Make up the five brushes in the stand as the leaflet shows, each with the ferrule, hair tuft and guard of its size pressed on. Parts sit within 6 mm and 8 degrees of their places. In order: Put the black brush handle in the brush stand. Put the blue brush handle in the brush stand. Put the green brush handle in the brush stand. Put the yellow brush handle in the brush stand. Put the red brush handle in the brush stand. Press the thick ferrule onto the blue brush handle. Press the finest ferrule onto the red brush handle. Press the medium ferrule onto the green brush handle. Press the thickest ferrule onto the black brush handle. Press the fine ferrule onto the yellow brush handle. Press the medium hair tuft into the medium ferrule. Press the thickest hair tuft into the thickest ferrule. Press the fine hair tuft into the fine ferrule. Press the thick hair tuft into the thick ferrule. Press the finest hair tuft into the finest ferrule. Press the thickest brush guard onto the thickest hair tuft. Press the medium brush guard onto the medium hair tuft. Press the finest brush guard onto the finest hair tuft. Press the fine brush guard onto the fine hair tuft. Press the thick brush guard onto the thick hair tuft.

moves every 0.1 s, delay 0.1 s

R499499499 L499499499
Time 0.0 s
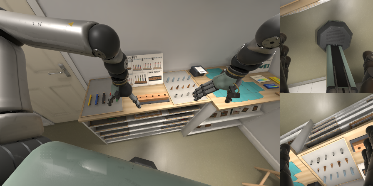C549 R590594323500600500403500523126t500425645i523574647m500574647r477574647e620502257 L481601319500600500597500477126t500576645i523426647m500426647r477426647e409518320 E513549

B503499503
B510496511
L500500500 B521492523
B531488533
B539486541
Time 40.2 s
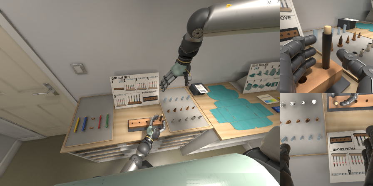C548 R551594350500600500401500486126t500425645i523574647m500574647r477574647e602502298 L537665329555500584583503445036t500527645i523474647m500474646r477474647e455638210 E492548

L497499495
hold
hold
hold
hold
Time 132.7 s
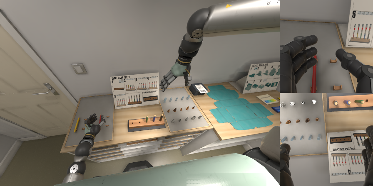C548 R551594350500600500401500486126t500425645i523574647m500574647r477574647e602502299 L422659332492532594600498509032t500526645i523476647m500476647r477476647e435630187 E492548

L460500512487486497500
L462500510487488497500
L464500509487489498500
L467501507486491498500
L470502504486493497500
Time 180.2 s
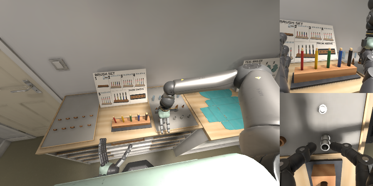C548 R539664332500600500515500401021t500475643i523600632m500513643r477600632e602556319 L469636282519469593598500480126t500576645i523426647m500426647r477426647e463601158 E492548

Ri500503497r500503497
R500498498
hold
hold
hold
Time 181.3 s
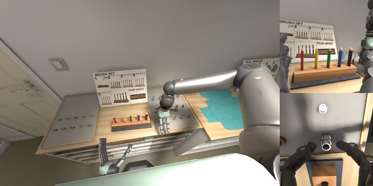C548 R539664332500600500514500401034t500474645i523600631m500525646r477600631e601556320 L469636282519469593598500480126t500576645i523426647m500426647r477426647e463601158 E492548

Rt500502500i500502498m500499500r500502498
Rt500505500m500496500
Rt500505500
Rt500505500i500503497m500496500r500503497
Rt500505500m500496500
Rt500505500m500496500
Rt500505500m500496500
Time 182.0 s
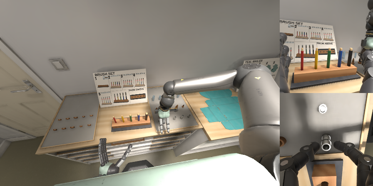C548 R539664332500600500514500401022t500480645i523599632m500520646r477599632e601556320 L469636282519469593598500480126t500576645i523426647m500426647r477426647e463601158 E492548

Rt500505500m500496500
Rt500505500m500496500
Rt500505500m500496500
Rt500502499m500498499
Rt500505498i500502498m500492497r500502498
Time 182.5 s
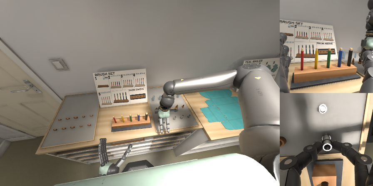C548 R539664332500600500514500401013t500485645i523599632m500516647r477599632e601556320 L469636282519469593598500480126t500576645i523426647m500426647r477426647e463601158 E492548

Rt500508496i500498501m500486494r500498501
Rt500510495i500495504m500484493r500495504
Rt500510496i500495504m500484494r500495504
Ri500496503r500496503
Rt500506498i500497502m500489497r500497502
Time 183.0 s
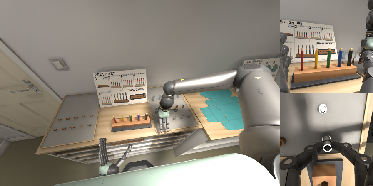C548 R539664332500600500514500401010t500487644i523592638m500515646r477592638e601556320 L469636282519469593598500480126t500576645i523426647m500426647r477426647e463601158 E492548

Rt500504499m500494498
Ri500500499r500500499
Ri500501499r500501499
Ri500499500r500499500
Ri500496502r500496502
hold
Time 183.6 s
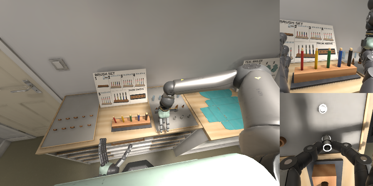C548 R539664332500600500514500401012t500486645i523588640m500515646r477588640e601556320 L469636282519469593598500480126t500576645i523426647m500426647r477426647e463601158 E492548

Ri500496502r500496502
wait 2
R499498499t500504499i500501500m500494498r500501500
R500496499t500503499i500502499m500495498r500502499
R500494499i500503499r500503499
R499494499i500503498r500503498
R499494499i500503498r500503498
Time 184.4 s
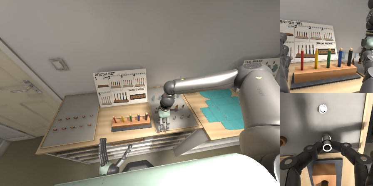C548 R539663332500600500514500401012t500486645i523587641m500515646r477587641e602555319 L469636282519469593598500480126t500576645i523426647m500426647r477426647e463601158 E492548

R499495499
Ri500502499r500502499
hold
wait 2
R500498499
R500496499
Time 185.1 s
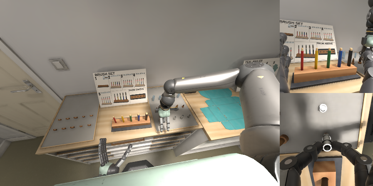C548 R539661332500600500514500401012t500486645i523590639m500515646r477590639e602555319 L469636282519469593598500480126t500576645i523426647m500426647r477426647e463601158 E492548

R499493499
R498488498
R496481498
R490469498
R484460497e490476504
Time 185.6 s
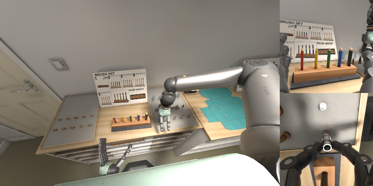C548 R538656332500600500514500401012t500486645i523590639m500515646r477590639e602552319 L469636282519469593598500480126t500576645i523426647m500426647r477426647e463601158 E492548

R480456497e485465505
R478457497e481458504
R476460498t500504498i500499500m500494498r500499500e479460502
R473463499500499500500i500499501r500499501
R468476499t500503499m500496499
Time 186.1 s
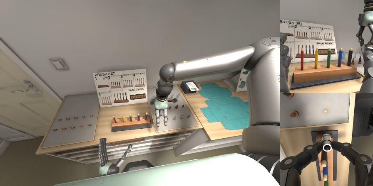C548 R528634331500600500514500401012t500486645i523590639m500515646r477590639e595533321 L469636282519469593598500480126t500576645i523426647m500426647r477426647e464601158 E492548

R462490498
R457499497i500502498r500502498e459497513
R456501497i500504497m500495498r500504497
R464501497i500503498r500503498
R476502498i500499500r500499500
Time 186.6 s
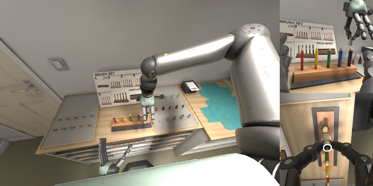C548 R507628330500600500515500401012t500486645i523591638m500515646r477591638e575529326 L469635282519469593598500480126t500576645i523426647m500426647r477426647e464601158 E492548

R485502498i500499500r500499500
R491503498
R495502498i500500501r500500501
R498501499
hold
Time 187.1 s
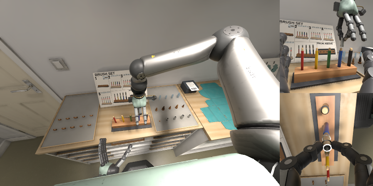C548 R499629329500600500515500401012t500486645i523592637m500515646r477592637e567530328 L469635282519469593598500480126t500576645i523426647m500426647r477426647e464601158 E492548

Ri500504497r500504497
hold
hold
hold
hold
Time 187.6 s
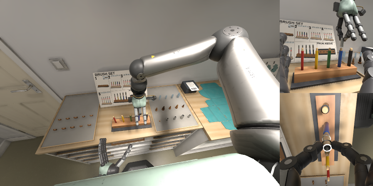C548 R499629330500600500515500401012t500486645i523596635m500515646r477596635e567531328 L469635282519469593598500480126t500576645i523426647m500426647r477426647e464601158 E492548

R500500499
R500501499
R500502499
R500502499
R500502499
R500502499
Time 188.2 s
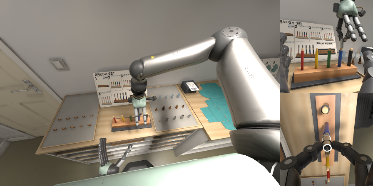C548 R499630330500600500515500401012t500486645i523596635m500515646r477596635e567531328 L469635282519469593598500480126t500576645i523426647m500426647r477426647e464601158 E492548

R500502499
R500502499
R500503499
R500503499
R500502499
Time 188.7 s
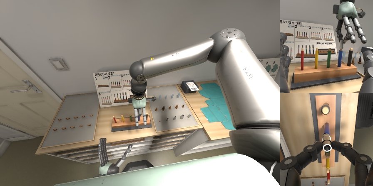C548 R499632330500600500515500401012t500486645i523596635m500515646r477596635e566532328 L469635282519469593598500480126t500576645i523426647m500426647r477426647e464601158 E492548

R500502499
R500502499
R500502499
R500501499
R500501498
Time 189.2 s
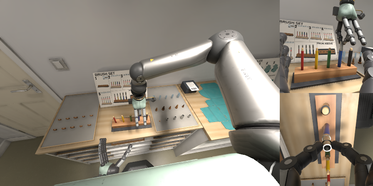C548 R499633330500600500515500401012t500486645i523596635m500515646r477596635e566533328 L469635282519469593598500480126t500576645i523426647m500426647r477426647e464601158 E492548

hold
R500500499
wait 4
Rt500507497m500491497
Rt500511495i500498501m500484494r500498501
Rt500514494i500496503m500480491r500496503
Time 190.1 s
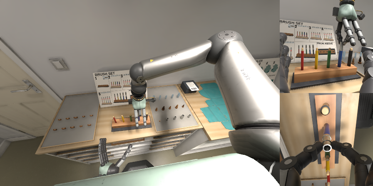C548 R499634330500600500515500401011t500486645i523596635m500515646r477596635e566533329 L469635282519469593598500480126t500576645i523426647m500426647r477426647e464601158 E492548

Ri500496503m500480491r500496503
Ri500498502r500498502
Ri500498501r500498501
hold
Ri500498501r500498501
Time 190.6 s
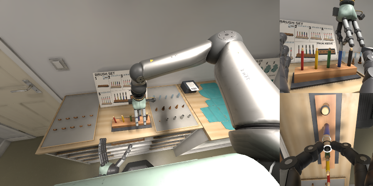C548 R499634330500600500515500401009t500487644i523590640m500514646r477590640e566534329 L469635282519469593598500480126t500576645i523426647m500426647r477426647e464601158 E492548

Ri500496502r500496502
hold
Ri500495503r500495503
R500500499i500495502r500495502
R500501499
hold
R501502499t500514494i500497501m500478490r500497501
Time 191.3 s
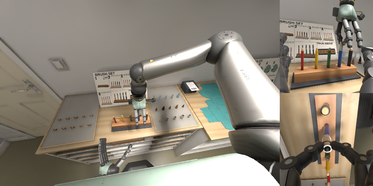C548 R499634330500600500515500401009t500487644i523581644m500514646r477581644e566534329 L469635282519469593598500480126t500576645i523426647m500426647r477426647e464601158 E492548

Rt500517492m500474487
R501502499t500520490m500470484
R500503499t500523488m500467481
Rt500525486m500464477
R501503498t500527484m500461474
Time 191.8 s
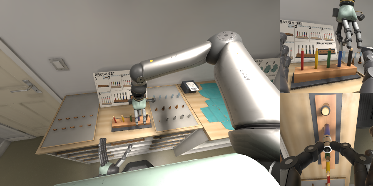C548 R499635330500600500515500401000t500491643i523578644m500508644r477578644e566534329 L469635282519469593598500480126t500576645i523426647m500426647r477426647e464601158 E492548

R499501498t500520487m500473480
R499501498t500522487m500471480
R499502498t500492504i500524485m500509506r500524485
Rm500506506
Ri500519487m500505506r500519487
hold
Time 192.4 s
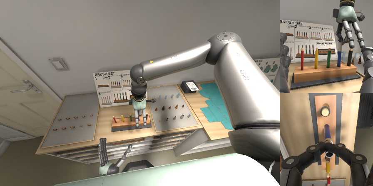C548 R499635330500600500515500401000t500490644i523596635m500503642r477596635e566534329 L469635282519469593598500480126t500576645i523426647m500426647r477426647e464601158 E492548

Rm500503504
R500500500m500503504
Rt500512495i500499501m500491496r500499501
R499501499t500524488i500496504m500476484r500496504
Rt500530482i500493506m500467473r500493506
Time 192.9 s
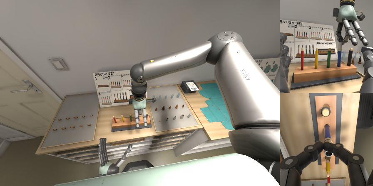C548 R499635330500600500515500401000t500488645i523602630m500500644r477602630e566534329 L469635282519469593598500480126t500576645i523426647m500426647r477426647e464601158 E492548

Ri500493506r500493506
Rt500526484m500469476
Rt500514491i500499500m500483488r500499500
Rt500495499i500504496m500508501r500504496
Rt500484501i500505496m500523504r500505496
